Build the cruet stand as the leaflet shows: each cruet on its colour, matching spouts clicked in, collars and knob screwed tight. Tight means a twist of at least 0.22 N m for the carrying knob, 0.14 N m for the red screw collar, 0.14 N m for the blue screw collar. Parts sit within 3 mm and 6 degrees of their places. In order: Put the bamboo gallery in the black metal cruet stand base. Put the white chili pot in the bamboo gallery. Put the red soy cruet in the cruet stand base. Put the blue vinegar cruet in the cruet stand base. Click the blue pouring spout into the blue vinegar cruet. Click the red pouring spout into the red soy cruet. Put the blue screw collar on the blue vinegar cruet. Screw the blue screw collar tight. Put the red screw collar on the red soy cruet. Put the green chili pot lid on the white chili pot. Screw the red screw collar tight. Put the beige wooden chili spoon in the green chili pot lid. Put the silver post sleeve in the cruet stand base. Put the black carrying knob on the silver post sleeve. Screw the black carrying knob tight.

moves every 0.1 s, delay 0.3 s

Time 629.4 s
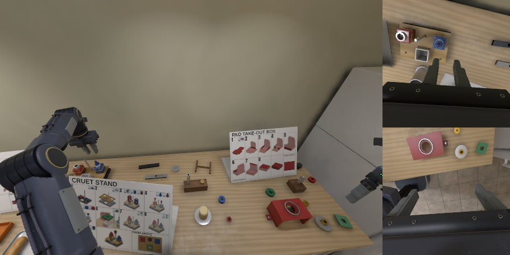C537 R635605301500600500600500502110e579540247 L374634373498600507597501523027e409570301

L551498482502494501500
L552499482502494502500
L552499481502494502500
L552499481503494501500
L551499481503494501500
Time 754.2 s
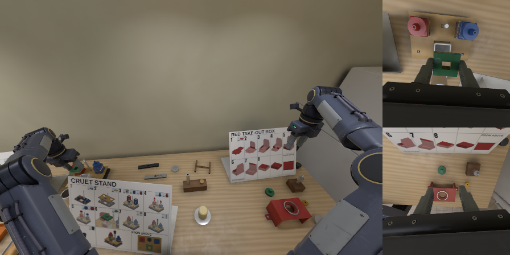C537 R615609360500600499597500525048e595555285 L353654360509599509599490511048e399576296

L501508499
hold
hold
hold
hold
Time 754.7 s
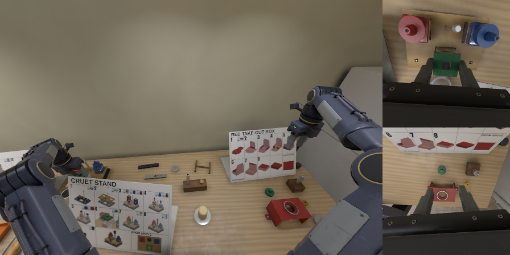C537 R615609360500600499597500525048e594555285 L352666360509599510599490511048e396582298

hold
L501498499
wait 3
L503502500
L504504500
L503505500
L501503499499500499500
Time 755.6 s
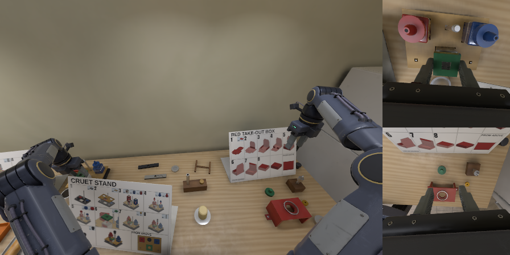C537 R615609360500600499597500525048e594555285 L352666360509599510599490511048e396581298

L499501497
L498500496500500500500
L498500495
L498500496
L499500497498500502500
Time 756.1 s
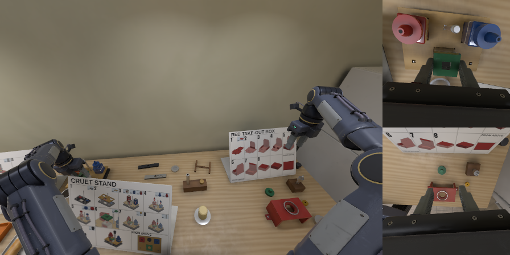C537 R615609360500600499597500525048e594555285 L353668360509599509599490511048e396583299

L500501499495500504500
L502502500493500506500
L502502501493500506500
L502501501496500504500
L502501501
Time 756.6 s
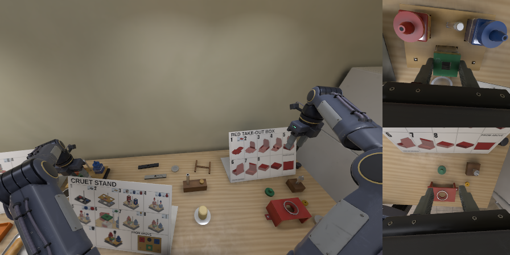C537 R615609360500600499597500525048e594555285 L352669359506600505599494512048e397583299

hold
hold
hold
L501501499500500500514
hold
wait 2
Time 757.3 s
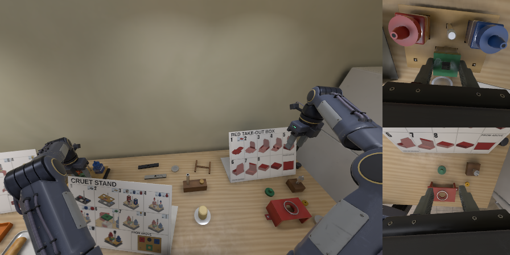C537 R615609360500600499597500525048e594555285 L353670360501600500599500512048e399584303

hold
L500499499
L500492499
L500482499
L503469499
L509458499
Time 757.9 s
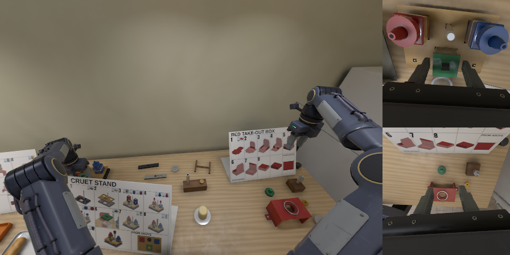C537 R615609360500600499597500525048e594555285 L353670360501600499599499512062e399584303

L519456499
L532462498
L543474497500500499478
L549486497
L552495497
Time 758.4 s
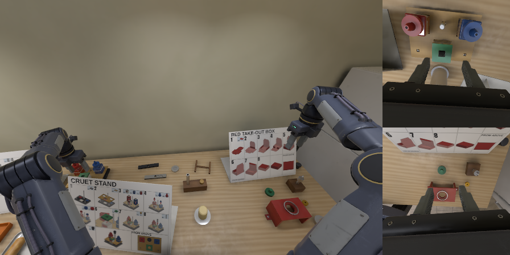C537 R615609360500600499597500525048e594555285 L357653360500600500599500512062e403574300

L553498497
L552499497
L553499498
L553499498
L554499498
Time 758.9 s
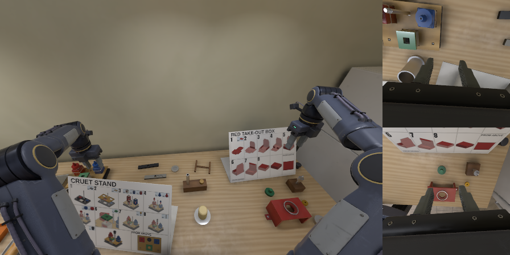C537 R615609360500600499597500525048e594555285 L383646359501600500599499512042e414559293

L553498498
L553499498
L553499498
L552499498
L553499497
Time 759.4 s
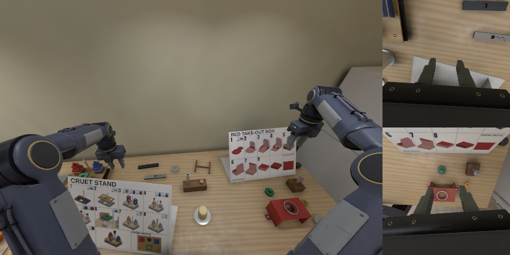C537 R615609360500600499597500525048e594555285 L412646359501600500599499512040e424552290

L552500497
L552500497
L552499498
L553499497
L553499497
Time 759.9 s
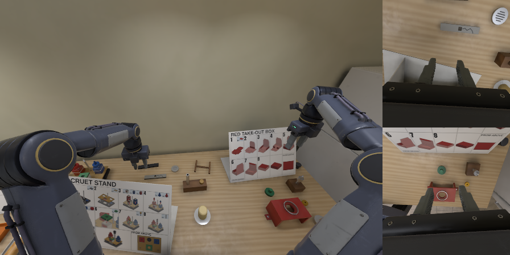C537 R614609360500600499597500525048e594555285 L441646358501600500599499512040e433549290

L552499497
L552499497
L553499498
L553499498
L552500498501500500500
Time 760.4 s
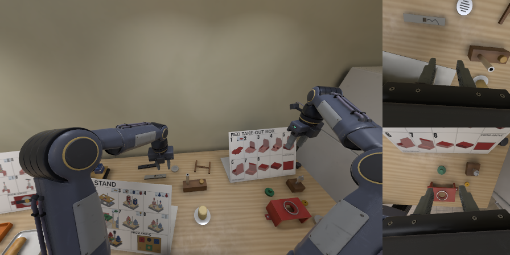C537 R614609360500600499597500525048e594555285 L470646358501600500599499512040e444549294

L552501498
L550506498
L547515498
L535528499
L521541499
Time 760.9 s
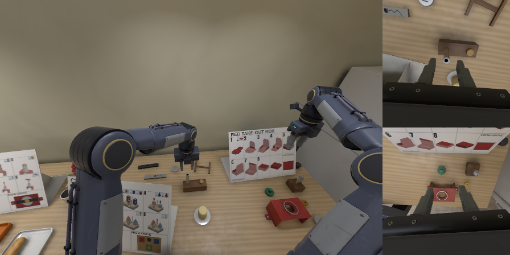C537 R614609360500600499597500525048e594555285 L499646357500600500599500512040e460553299

L508543499
L501535499
L499521499
L499508499
hold
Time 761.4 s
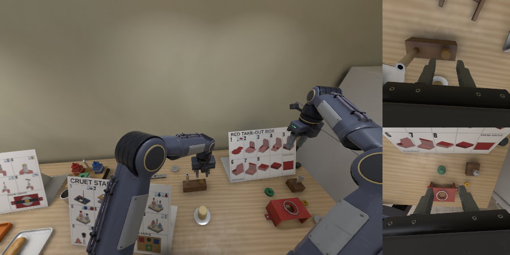C537 R614609360500600499597500525048e594555285 L516663357500600500599500512040e473562306

hold
hold
hold
L498499499
hold
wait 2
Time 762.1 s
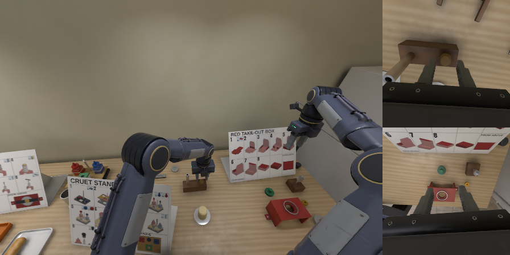C537 R614609360500600499597500525048e594555285 L516668357501600500599499512040e474564308

L499507498500499500500
L499515497
L499517497
L499512499
L499507499
hold
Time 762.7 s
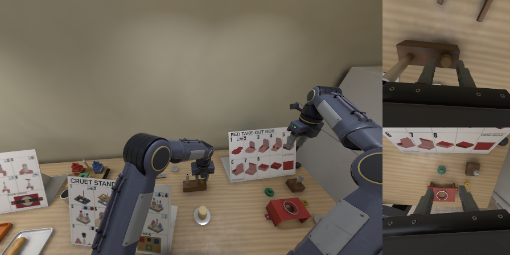C537 R614609360500600499597500525048e594555285 L516673357501600500599499513040e476567309

hold
L499499499500500499461
hold
hold
hold
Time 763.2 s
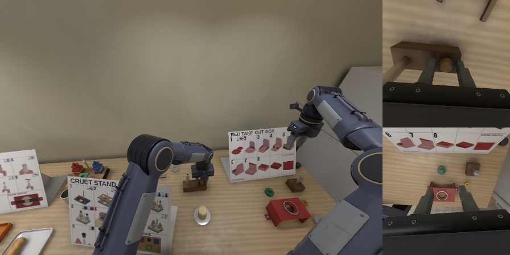C537 R614609360500600499597500525048e594555285 L516675357501600500599499513040e476568310

hold
hold
hold
hold
L499491499
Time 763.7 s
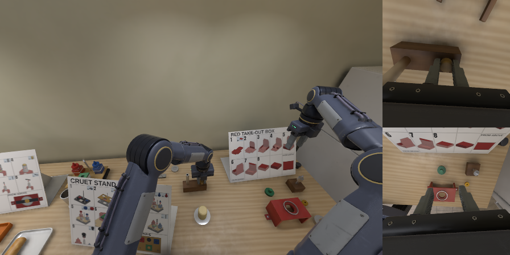C537 R614609360500600499597500525048e594555285 L516675357501600500599499513022e476567310

L499483499
L500476499
L500472499
L499469498
L499469499
L499474499
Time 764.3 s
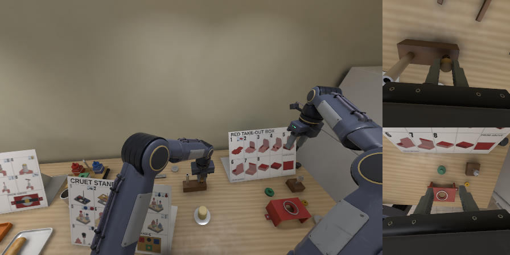C537 R614609360500600499597500525048e594555285 L516666357502600500599498513022e474563307

L499480499
L499488499
hold
hold
L498487499
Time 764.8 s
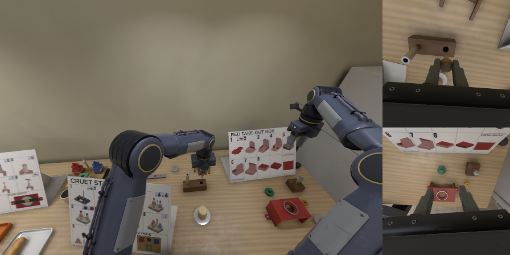C537 R614609360500600499597500525048e594555285 L516654357502600500599498513022e471559303

L495474499
L486463499
L474459499
L460469500
L450484500
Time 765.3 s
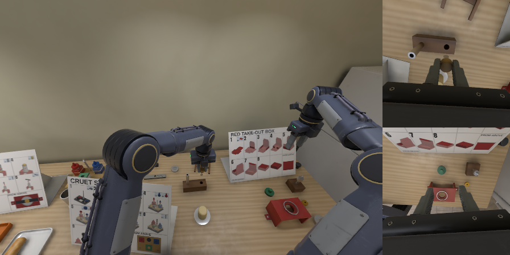C537 R614609360500600499597500525048e594555285 L514647357501600500599498513022e470557301

L444493500
L445498500
L443500500
L442500500
L444499500
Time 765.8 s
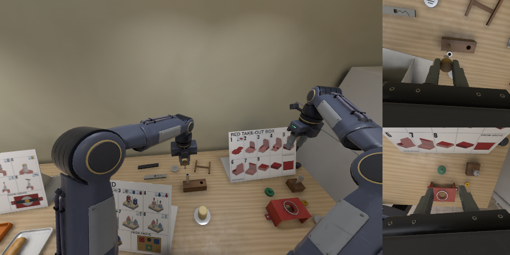C537 R614609360500600499597500525048e594555285 L491636357502600500599498513022e455549294

L444499500
L444500500
L444500501
L444500501
L444500500
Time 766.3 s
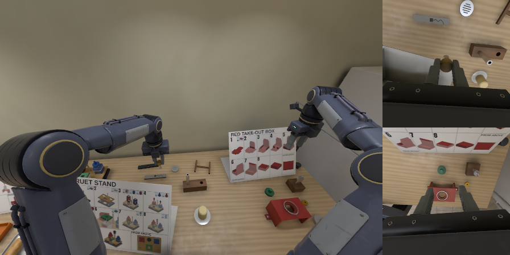C537 R615609360500600499597500525048e594555285 L460636357502600500599498513022e440547288

L443499500
L445499500
L444499501
L444499501
L443500501
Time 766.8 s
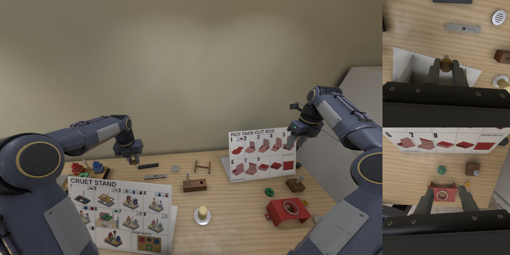C537 R615609360500600499597500525048e594555285 L430636358502600500599498513022e430547285

L444500500
L445500500
L445499500
L446499500
L446499500
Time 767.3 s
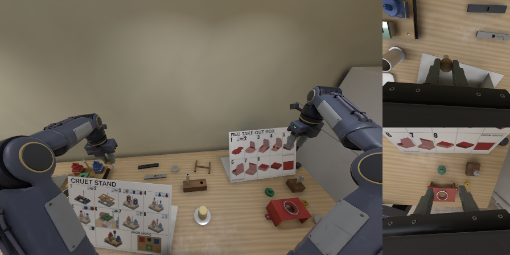C537 R615609360500600499597500525048e594555285 L396636359502600500599498513022e420553288

L445500500
L445502500
L448509501
L454519502
L470533501
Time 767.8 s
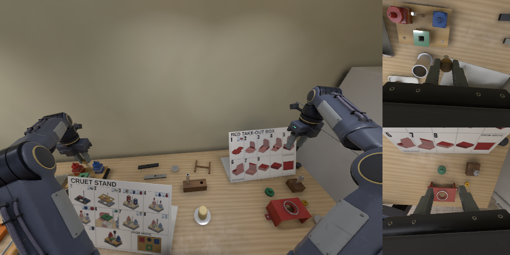C537 R615609360500600499597500525048e594555285 L369636359502600500599498513022e412561293

L486540500
L496533499
L500521499
L502509499
hold
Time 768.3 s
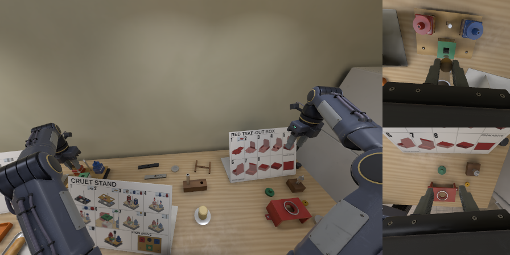C537 R615609360500600499597500525048e594555285 L352651359502600500599498513022e402577300

hold
L500499499
hold
L501500499
L501506499500501501500
L501512500500501502500
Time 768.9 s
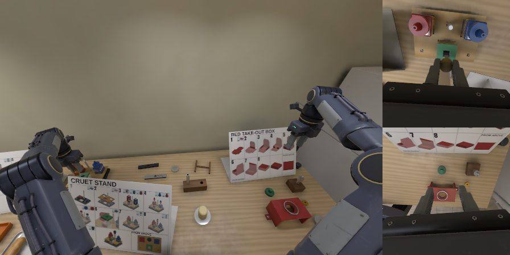C537 R615609360500600499597500525048e594555285 L352655359501600500599498513022e401578301

L501517500
L500519500
L500518498
L500513498
L500507498
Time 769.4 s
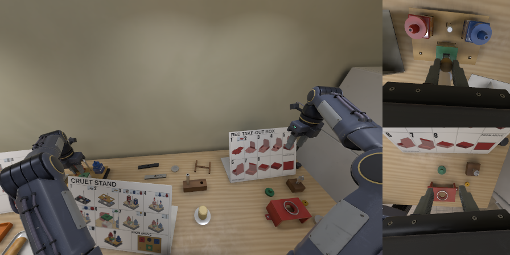C537 R615609360500600499597500525048e594555285 L352660360500600500599500512022e401579302

hold
hold
hold
hold
hold
